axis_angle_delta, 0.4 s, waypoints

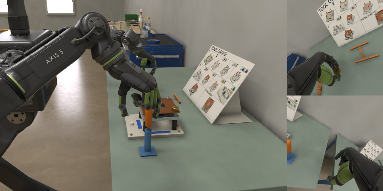R 394 -400 247, 1 0 -100, 97 -26 1, 41, tips 15 9 124, 15 85 126, 7 44 74, -10 40 66, -22 39 60. L 538 345 116, 0 0 -100, -96 -28 0, 21, tips 16 -28 124, 23 -65 125, 6 -63 125, -10 -42 56, -22 -41 51. Base. Camera 318 -952 517, 14 92 -37, 99 -14 2

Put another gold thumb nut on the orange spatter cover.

right position: 0.0 -0.1 0.0; rotation: 0.11 -0.99 0.07 0.1; gripper: 4.0; thumb: -0.1 0.0 0.0; middle: 0.0 0.0 0.0; ring: 0.0 0.0 0.0; little: 0.0 0.0 0.0
left position: 1.5 -14.5 1.9; rotation: -0.02 0.04 -1.00 7.2; gripper: 0.6; thumb: -0.1 -1.1 -0.3; index: -0.1 0.5 -0.1; middle: 0.0 0.6 -0.2; ring: 0.0 0.0 0.1; little: 0.1 0.1 0.1
base: 0.0 0.0 0.0
